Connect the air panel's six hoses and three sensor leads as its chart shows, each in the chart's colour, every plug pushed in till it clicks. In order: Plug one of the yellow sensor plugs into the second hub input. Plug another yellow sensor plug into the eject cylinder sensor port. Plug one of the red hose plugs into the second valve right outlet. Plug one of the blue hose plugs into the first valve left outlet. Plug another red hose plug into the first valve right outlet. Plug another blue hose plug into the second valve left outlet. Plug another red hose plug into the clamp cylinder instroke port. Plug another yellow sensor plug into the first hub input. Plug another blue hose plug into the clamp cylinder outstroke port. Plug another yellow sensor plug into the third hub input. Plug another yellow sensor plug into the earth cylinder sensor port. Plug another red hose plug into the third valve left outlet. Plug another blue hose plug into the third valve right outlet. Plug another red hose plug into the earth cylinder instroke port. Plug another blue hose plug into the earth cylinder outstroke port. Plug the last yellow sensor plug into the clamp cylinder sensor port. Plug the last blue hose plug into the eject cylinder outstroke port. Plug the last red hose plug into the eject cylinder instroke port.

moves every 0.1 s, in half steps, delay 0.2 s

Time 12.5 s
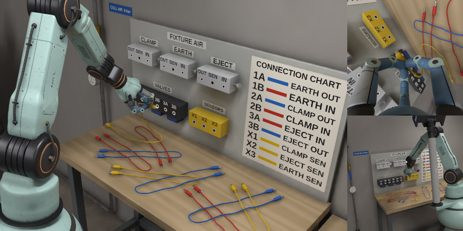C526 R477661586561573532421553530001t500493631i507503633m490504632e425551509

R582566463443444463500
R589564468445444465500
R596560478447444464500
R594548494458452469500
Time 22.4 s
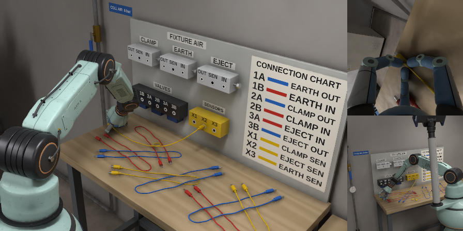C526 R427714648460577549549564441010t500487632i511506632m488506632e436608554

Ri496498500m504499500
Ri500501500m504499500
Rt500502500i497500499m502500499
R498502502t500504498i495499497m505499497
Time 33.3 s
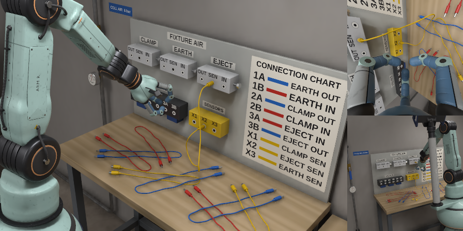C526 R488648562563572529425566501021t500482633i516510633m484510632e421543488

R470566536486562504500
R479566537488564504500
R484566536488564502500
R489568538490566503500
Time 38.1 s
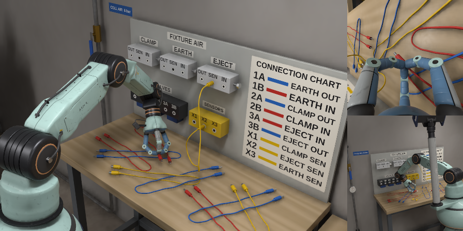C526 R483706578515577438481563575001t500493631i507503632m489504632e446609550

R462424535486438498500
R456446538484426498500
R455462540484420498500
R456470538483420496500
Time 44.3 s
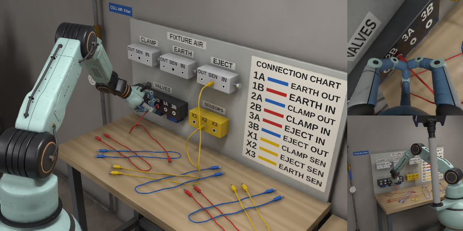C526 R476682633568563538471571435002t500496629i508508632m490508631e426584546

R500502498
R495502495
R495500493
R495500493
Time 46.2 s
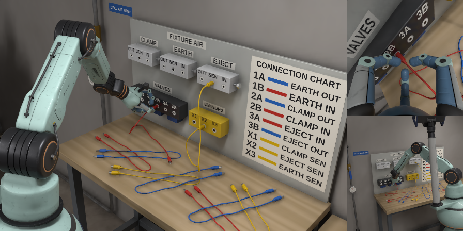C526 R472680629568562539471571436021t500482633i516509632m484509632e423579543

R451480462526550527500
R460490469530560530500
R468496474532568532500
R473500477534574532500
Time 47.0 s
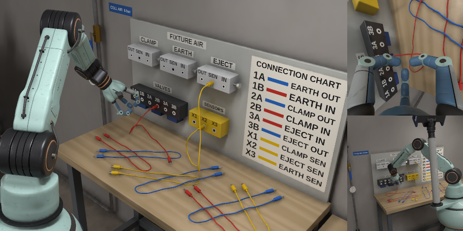C526 R455676615560580508422556528021t500482633i516509632m484509632e417574540

R486510486524578529500
R488512485522578527500
R490514485517580526500
R490514485515580526500
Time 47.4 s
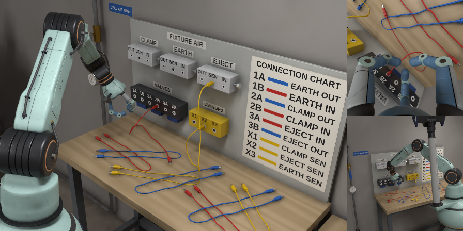C526 R452678612545589495440535572021t500482633i516509632m484509632e419576541

R490516485512580527500
R490518485507580525500
R490520487503580526500
R490522485502582528500
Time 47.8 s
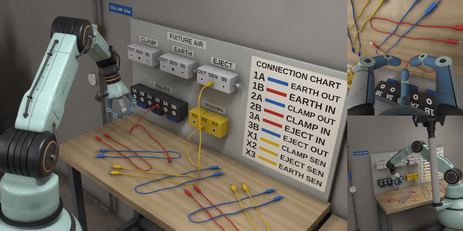C526 R449682608521596483488520597021t500482633i516509632m484509632e425580543

R490522485498582529500
R492526485492580529500
R490530485486578530500
R490532483482576531500
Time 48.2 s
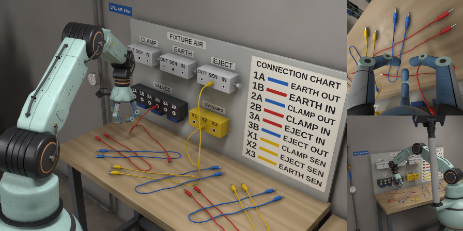C526 R445688605484596478548527583021t500482633i516509632m484509632e433585545

R488536481478574531500
R486544482474574532500
R480554482474564530500
R477566481477550527500
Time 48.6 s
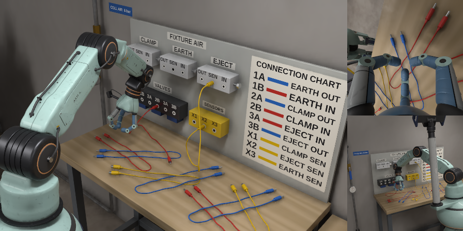C526 R441694601455587479573549547021t500482633i516509632m484509632e442594546

R480558484484532518500
hold
R498506498
R500500500500500500500
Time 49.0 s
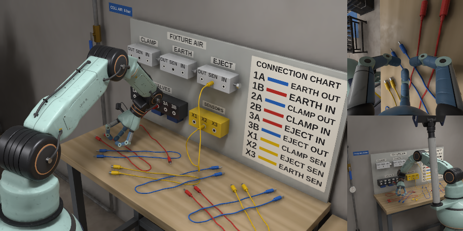C526 R437705599439577483574564520021t500482633i516509632m484509632e447602547

hold
hold
R483516490500502500500
R467530482
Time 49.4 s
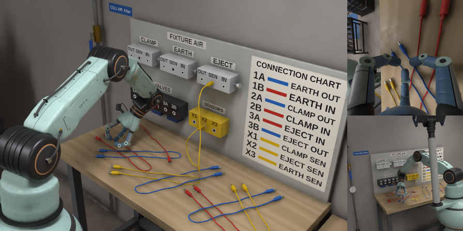C526 R437705599439577483575564520021t500482633i516509632m484509632e447603547

R465534482500502500500
R472530487502504500500
R481528492
R492522497500500500500
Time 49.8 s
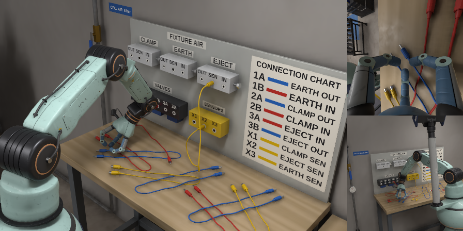C526 R430711595438577485575564519021t500482633i516509632m484509632e445602548

R496514499
R496510499t500506500i497499501m504499501
hold
Ri497500501
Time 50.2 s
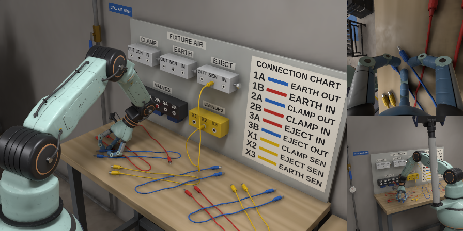C526 R430713595439578485575563519019t500483633i515507631m483507632e445603548

Rt500504500i496500501m505499500
Rt500504500i496500501m505499500
Rt500504500i496500501m505499500
Rt500499500i500502500m505498500
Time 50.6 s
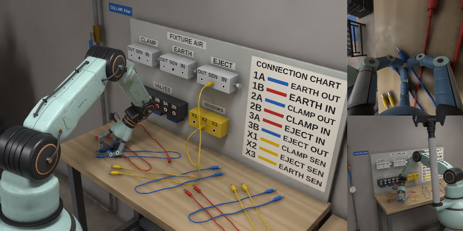C526 R430714595439578486575563519009t500489633i513505633m489505633e445603548

Rm505498500
Rm505497500
R498504498m505497500
R498500498m503499500
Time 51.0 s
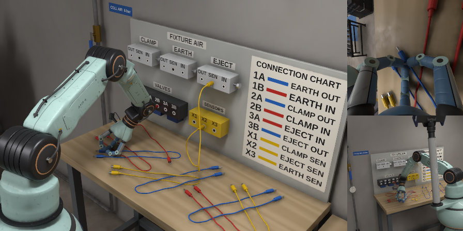C526 R430714595438577486575563519006t500488633i513505632m494503633e445603548

R496496499t500503498i496501499m504498497
R496486499t500506497i493498497m506497494
R498468498t500508495i490496494m509495491
R500456500
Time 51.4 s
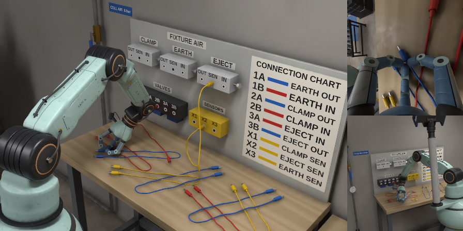C526 R429712595438577485575563519004t500489632i513507632m495502633e445602548

R502468500
R500488500
hold
hold
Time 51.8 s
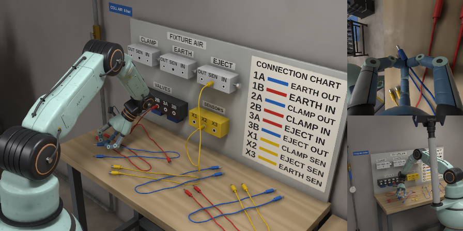C526 R429706595438577485575564519002t500491631i512506632m495502633e444597547

R500522500
R502540500t500505497
R502530500t500501498i494498496m504499495
R500510500t500493501i501502500m494504499
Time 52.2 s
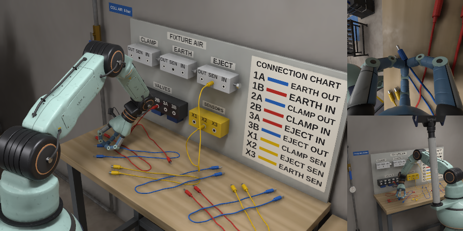C526 R429711595438577484575564519002t500491631i512506632m495502633e445601548

Rt500488502i506505501m487508500
Rt500489502m486509501
Ri506504501
Rm495503501
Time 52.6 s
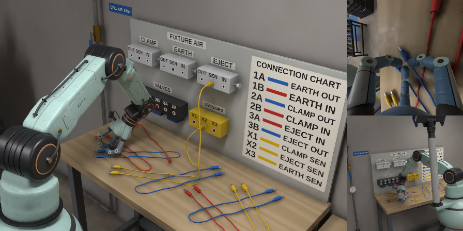C526 R429712595438577485575564519022t500480633i517510632m484509632e445601548

Rm499501500
hold
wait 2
R515466504500502500500t500501500i499500500
R529438506500506500500t500503498i497498498m503498498
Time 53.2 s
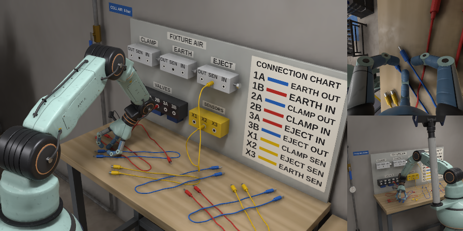C526 R429711595438577485575564519027t500479633i519511632m481511633e445601548

R531458506500512500500t500503500i497498500m503498500
R523498503500514500500t500502499i497498499m503498498
R512512502500510500500t500504498i495497497m506497497
Rt500500499i499499500m501499500
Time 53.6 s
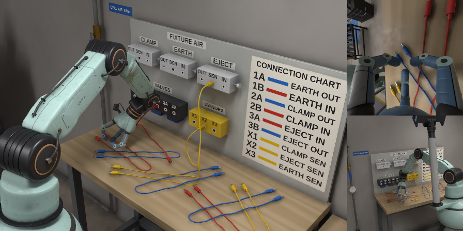C526 R435704596437577489576564513021t500482632i516509632m484509632e447597545

Rt500502499i497498498m504498498
Rt500498502i502501502m497501502
R498502500
R484516498
R469530494i501501501
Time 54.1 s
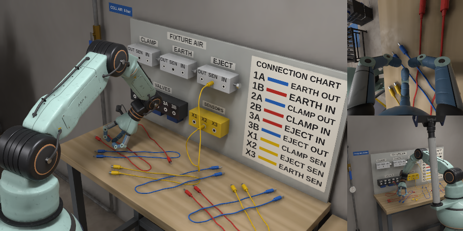C526 R435705596437577491576564512019t500482632i515508632m485508632e447597545

R467532492
R473530493
R483528496
R492524497
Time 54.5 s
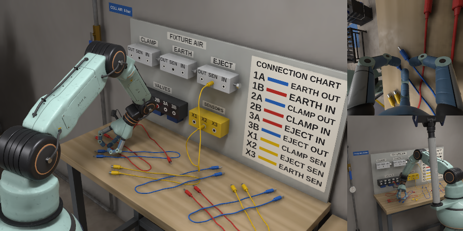C526 R429711595437577490576564512020t500482632i515509632m484509632e445599547

R496514499
Ri501502501m501502501
hold
Ri501503502m501503502
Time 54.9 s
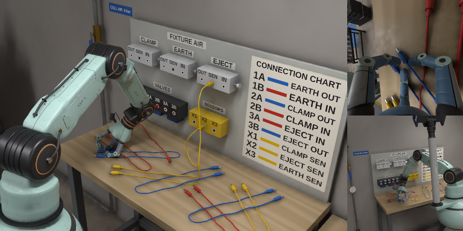C526 R428713595438578491577563512019t500481633i516507631m484507632e445600547

R494510499m501504502
R492512503
R491514505t500505500i496500502m505501501
Ri497499501m505499500
Rt500505500i497499501
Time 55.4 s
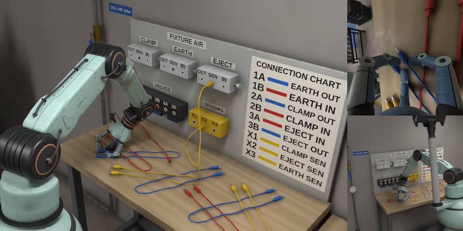C526 R428714595438578491577563512019t500482633i514507632m483507633e445600547

Rt500504500i496499500m507499499
Rt500504500
Rt500504500i496500501m506500500
Rt500499500i500502501m506500500
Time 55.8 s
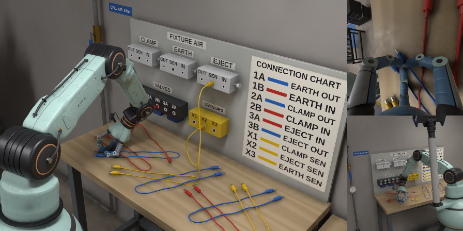C526 R428714596438578491577563512010t500487632i511505631m486504633e445601548

Rm506500500
Rm506500500
Rm502502499
R494508499t500503499i496500499m505501497
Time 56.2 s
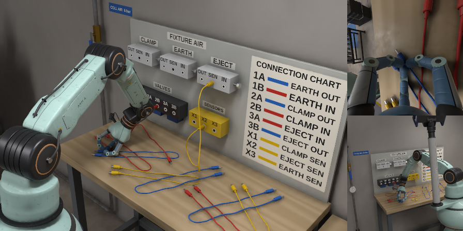C526 R428714596438578491577563512007t500487632i511504631m490502633e445601548

Rt500505498i494499498m506500496
R496506499i494498497m507499496
R496506499t500504498i493498496m508499495
R496504499t500504497i492497495m509498494
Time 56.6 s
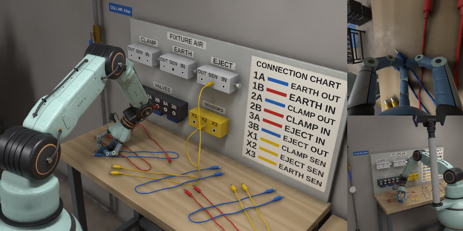C526 R428714596438578491577563512005t500489631i511505632m491502633e445600548

R496500499t500504498m510498494
R496490499t500504498i491496494m511497493
R498470498
R500456498t500504498i490496494
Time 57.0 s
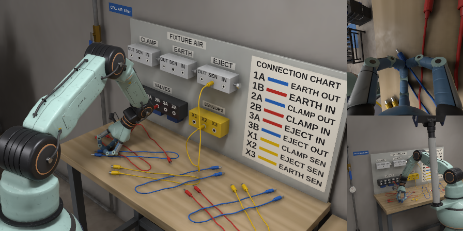C526 R427713596437577491576563512003t500492630i511505632m491501632e445600547

R500468498
R500488500
hold
hold
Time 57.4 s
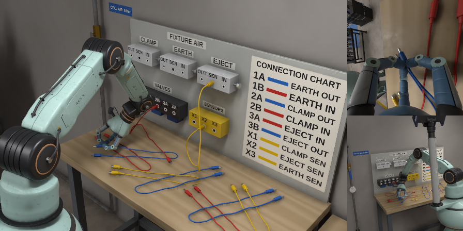C526 R427707595437577491576563512003t500492631i510505632m491501632e444595546

R497450494505492495500
R495400489513480488500
R492378485520466479500
R490386485525452473500
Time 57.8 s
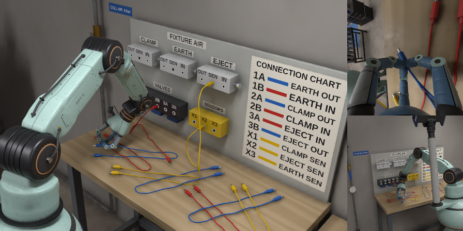C526 R427700595440579490577561517002t500492631i510504632m491501632e441586542

R489396491528442468500
R488408498530432464500
R486428504527426462500
R487442510523424463500
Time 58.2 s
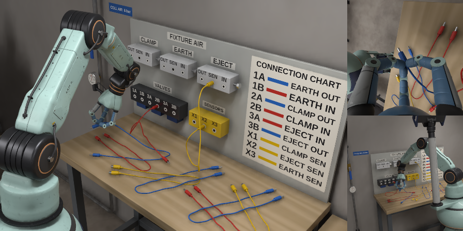C526 R425674592466593489572533561002t500492631i510504632m491501632e429567530

R488458514519420463500i491496494m512497493
R490470517515418462500
R491480521511418462500
R491488523507418463500t500504497
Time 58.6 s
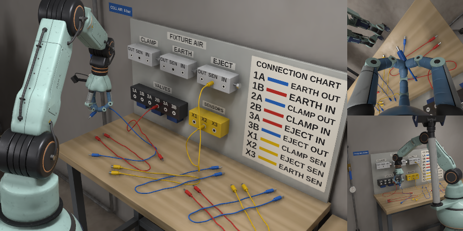C526 R424666594494600493536509593002t500492631i509504632m491501633e419559524

R493500525503418463500
R493506527501418462500
R496510531497420462500
R498516533495420462500
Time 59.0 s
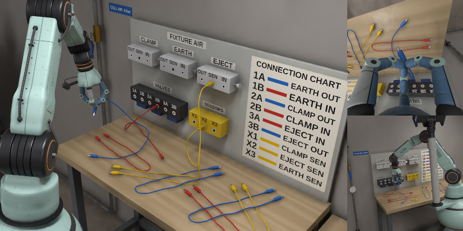C526 R424664600523597503476502597002t500492631i509504632m491501633e413558523

R501522536491420461500
R501524538489420461500i491496494
R501528542487420461500t500505497
R506530544485422460500
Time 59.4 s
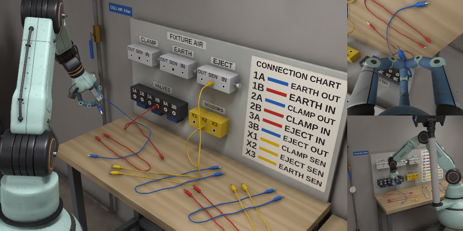C526 R424667608543588519428521566001t500492631i509504632m491501633e408561527

R510534549482422458500
R515538555482424458500
R522540562482424458500
R527538569482428458500
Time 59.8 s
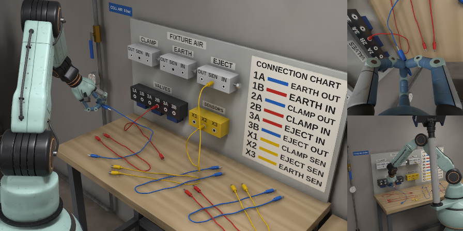C526 R425673619552577538415551512001t500492631i509504632m491501633e406567534

R538534578484432458500
R547530583489442461500
R552520578494458470500
R556512572497474480500
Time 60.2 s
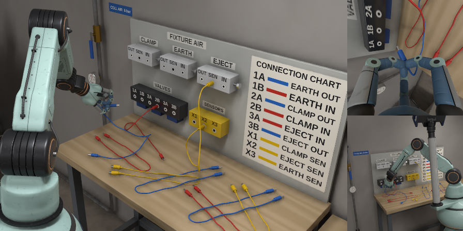C526 R432681635550567555441572465001t500492631i508504632m491502633e410577543

R552504560499486490500
R544500547
R527498525
R511500507
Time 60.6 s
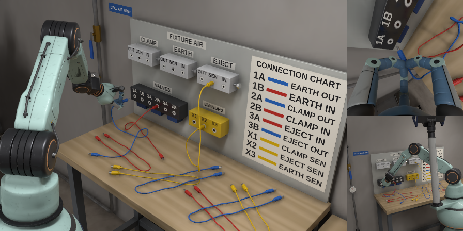C526 R442683650548563561458578453001t500492631i508504632m491502633e415585548

hold
R502500500
hold
hold
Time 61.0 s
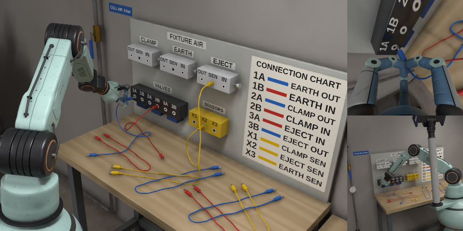C526 R444683652548563562458578453001t500492631i508504632m491502633e416585548

R506496503505498495500t500504498i492496495m511497493
R509494505511494491500t500503498i494497496m509498494
R504496503
Ri493497496m510498494
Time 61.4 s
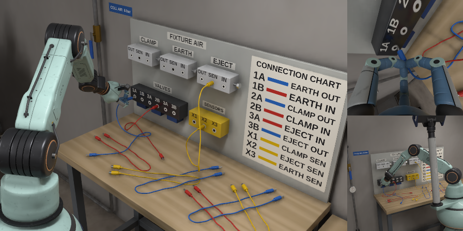C526 R445682652548560564460580455001t500492631i508504632m491502633e416585548

R500498500500498500500
R500500500
hold
hold
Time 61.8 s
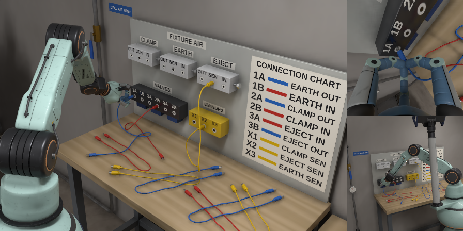C526 R446681652548558566463582456001t500492631i508504632m492502633e416585548

R499502504
R497506506
R499508508
R501508508
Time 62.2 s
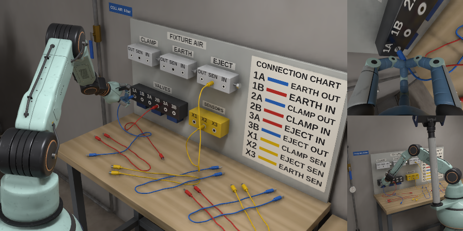C526 R445682653548558566463582456001t500492631i508504632m492502633e416586549

R503504506
R505498505t500504498i493496495m511497493
R507498505t500504497i492496494m512496492
Rt500505497i491495493
